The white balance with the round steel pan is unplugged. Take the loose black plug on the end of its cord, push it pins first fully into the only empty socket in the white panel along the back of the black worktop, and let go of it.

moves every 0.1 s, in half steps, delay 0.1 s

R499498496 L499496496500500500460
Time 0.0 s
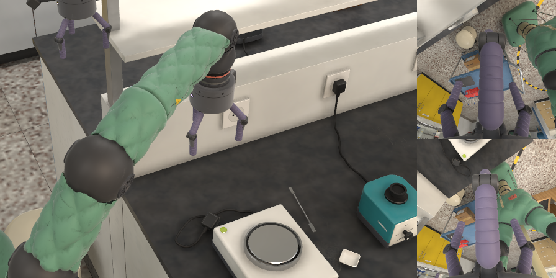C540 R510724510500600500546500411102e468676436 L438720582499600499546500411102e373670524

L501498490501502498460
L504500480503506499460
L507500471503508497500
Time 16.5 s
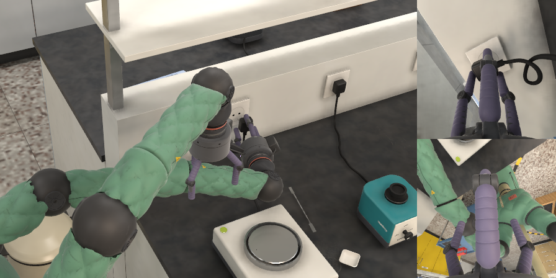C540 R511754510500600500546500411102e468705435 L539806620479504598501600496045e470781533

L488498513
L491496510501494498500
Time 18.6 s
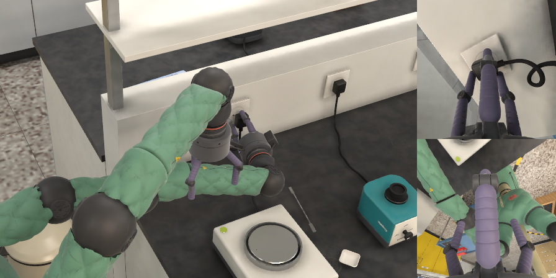C540 R511754510500600500546500411102e468705435 L537806624473503596501600497045e471787534

L491496510
L490496512
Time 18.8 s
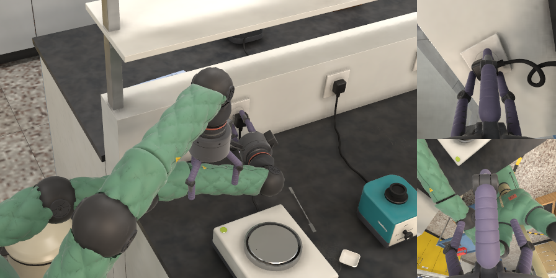C540 R511754510500600500546500411102e468705435 L537806624473503596501600497045e471787534

L490496512
L489496513
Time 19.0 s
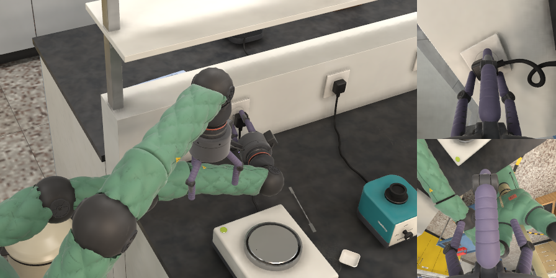C540 R511754510500600500546500411102e468705435 L536806624474503596501600498045e471787535

L489496515
L489496515
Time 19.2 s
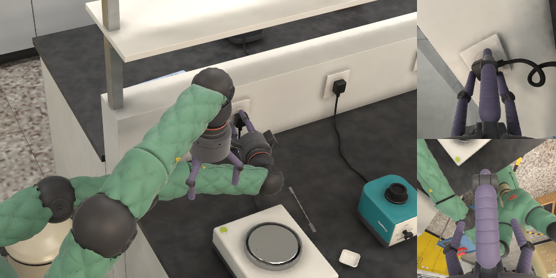C540 R511754510500600500546500411102e468705435 L536806625473503596502600498045e471787535

L489494515
L487494515
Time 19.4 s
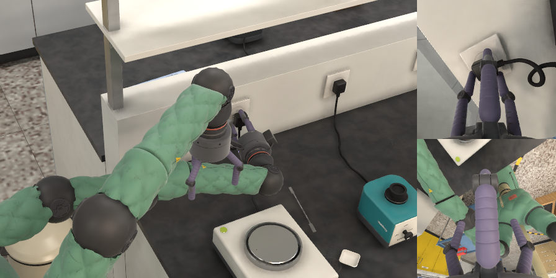C540 R511754510500600500546500411102e468705436 L536806625474503596501600498045e471787535

L486494517
L486494517
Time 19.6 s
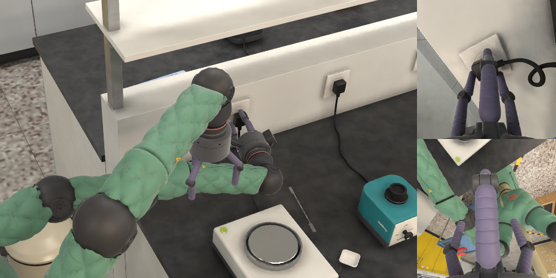C540 R511754510500600500546500411102e468705436 L536806626474503596501600497045e471786535

L487494515
hold
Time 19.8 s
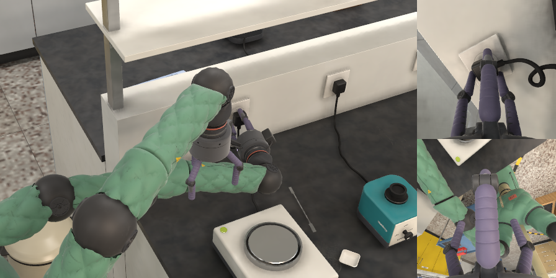C540 R511754510500600500546500411102e468705436 L535806626474503596501600497045e470786536

hold
hold
L491494510
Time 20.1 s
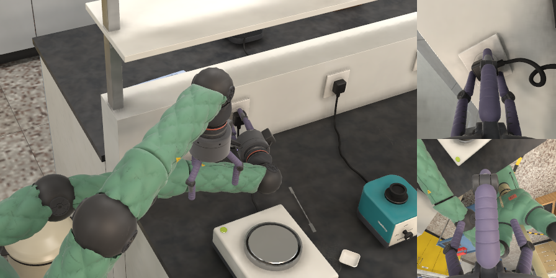C540 R511754510500600500546500411102e468705435 L535806627474503596501600497045e470786536

L490494512
L489494513
L488494517
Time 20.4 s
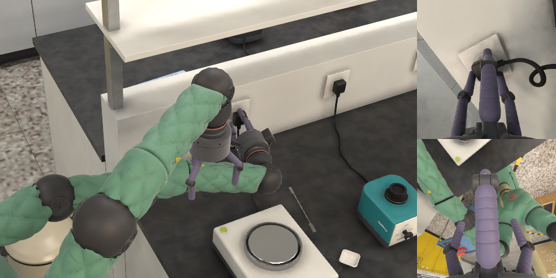C540 R511754510500600500546500411102e468705435 L535806627474503596501600497045e470786536

L488494517
L486494519
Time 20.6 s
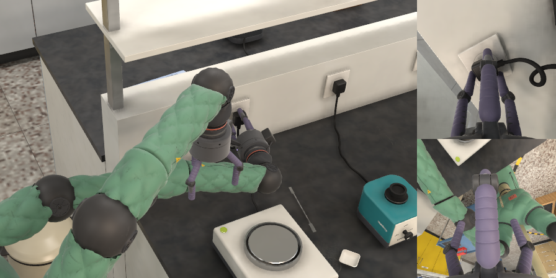C540 R511754510500600500546500411102e468705435 L535806627474503596501600497045e470786536

L486494519
L485494520
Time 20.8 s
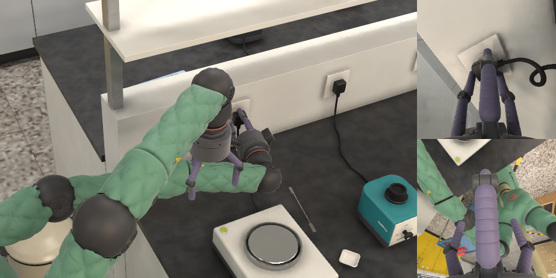C540 R511754510500600500546500411102e468705435 L535807627474503596501600497045e470787536

L485492520
L485492522
L484492524
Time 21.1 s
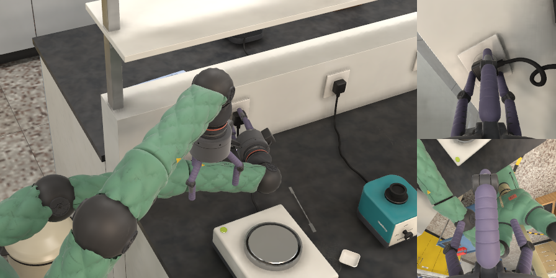C540 R511754509500600500546500411102e468705435 L535807627474503596501600497045e470786536

L482492524
L481492526
hold
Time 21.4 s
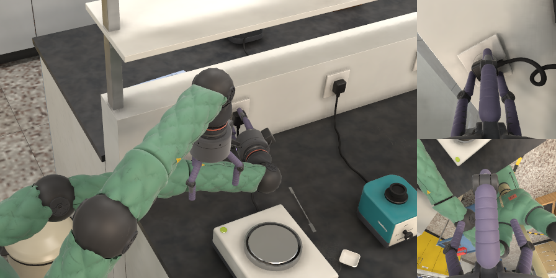C540 R511754509500600500546500411102e468705436 L535807627474503596501600497045e470786536

hold
hold
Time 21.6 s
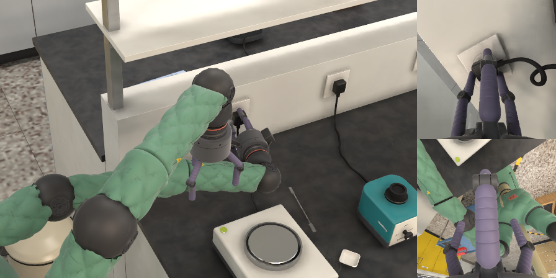C540 R511754509500600500546500411102e468705436 L535807627474503597501600497045e470786536

L481494526
L481494528
L480494531
L479494533
L477494535
L476494536
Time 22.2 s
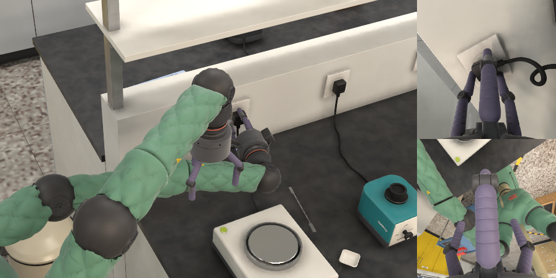C540 R511754509500600501546500411102e468705436 L535807627474503597501600497045e470786537

L475494538
L475494540
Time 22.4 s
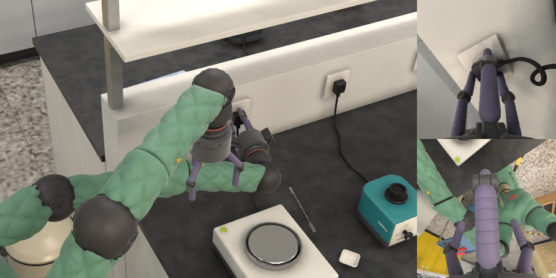C540 R511754509500600501546500411102e468705436 L535807627474503597501600497045e470786537

L474494542
L474494542
L474494544
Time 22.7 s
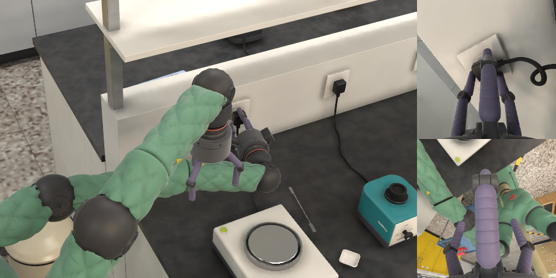C540 R511754509500600501546500411102e468706436 L535807628474503596501600497045e470786537

L474496544
hold
L495498503500500500500
hold
